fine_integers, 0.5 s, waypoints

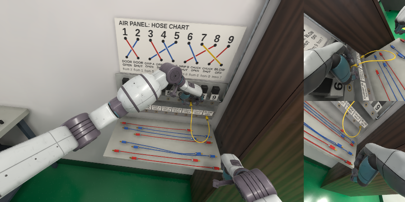R 714 -283 49, 14 -13 -98, 96 28 10, 3, tips 24 41 134, 27 75 136, 9 54 92. L 919 -23 211, 25 -1 -97, -49 86 -14, 0, tips 25 -44 133, 28 -71 135, 9 -56 80. Base. Camera 276 -102 708, 70 35 -63, 48 -88 4
71372,-28300,4909,17811,23510,-206,316,2418,4142,13356,2662,7549,13599,881,5446,9234,91889,-2321,21148,-7686,27902,-1130,0,2527,-4440,13342,2765,-7141,13494,870,-5555,7959,0,0,0

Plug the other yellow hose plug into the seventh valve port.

71377,-28260,4936,17808,23504,-213,313,2412,4100,13354,2669,7528,13636,881,5479,9186,92501,-1601,22001,-7291,25812,-603,0,2573,-5768,12736,2989,-5780,12702,871,-5554,7858,13,5,4
